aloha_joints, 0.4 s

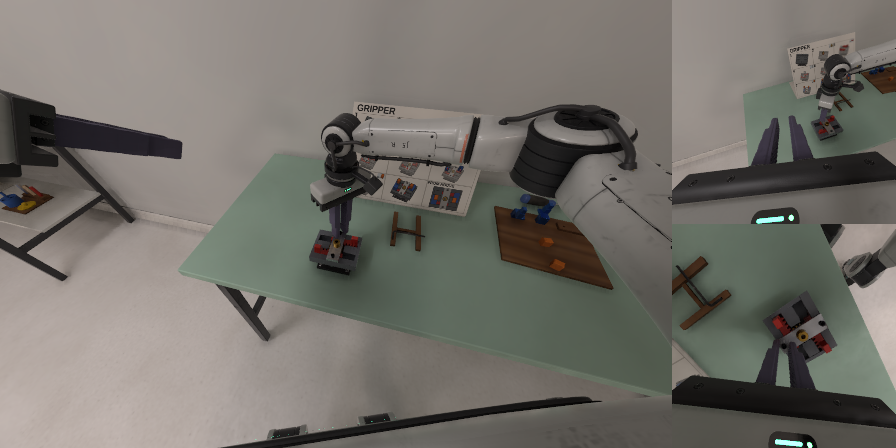R joints 92 15 -102 72 -85 80 -151, 533 -64 80, 0 0 -100, -46 89 0, 17. L joints 78 73 -41 134 -94 72 32, 455 191 376, 69 -43 -58, -53 -85 0, 19. Torso joints 341. Base. Head -7 48. Camera 149 -9 529, 67 -8 -74, -11 -99 0
[1.356, 1.267, -0.722, 2.341, -1.638, 1.251, 0.550, 0.15, 1.601, 0.258, -1.775, 1.259, -1.478, 1.390, -2.631, 0.13, 0.341, 0.000, 0.000, 0.000, -0.114, 0.831]

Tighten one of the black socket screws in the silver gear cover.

[1.356, 1.267, -0.722, 2.341, -1.638, 1.251, 0.550, 0.15, 1.602, 0.258, -1.777, 1.260, -1.477, 1.389, -2.526, 0.00, 0.341, 0.000, 0.000, 0.000, -0.113, 0.831]
